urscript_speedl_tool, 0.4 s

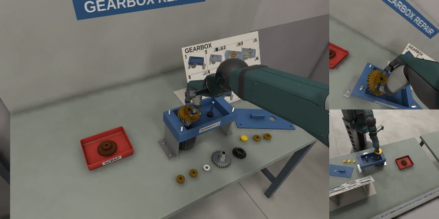R 97 489 522, -14 99 -4, -23 1 97, 17, tips 16 25 124, 16 69 125, 7 45 63. Base. Camera 699, 2 69 73, 100 -3 0

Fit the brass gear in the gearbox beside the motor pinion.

speedl(in_tool([-0.122, 0.077, 0.043, -0.02, 0.00, 0.20]), a=5)
rq_move(249)
set_thumb([0.000, 0.000, 0.000])
set_index([0.000, 0.000, 0.000])
set_middle([0.000, 0.000, 0.000])
set_base([0.000, 0.000, 0.000])
